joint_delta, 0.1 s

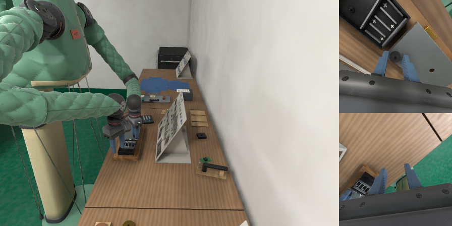R joints 40 79 -82 138 -128 71 -82, 396 -359 184, 0 0 -100, -54 -84 0, 40. L joints 29 26 -78 117 -146 96 111, 425 -45 65, 0 -1 -100, -49 87 0, 31. Torso joints 932. Base. Camera 603 -1183 745, 1 91 -42, 100 0 3

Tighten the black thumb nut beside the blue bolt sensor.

R500500500501500500500500 L500499500500501501500469 B500500500
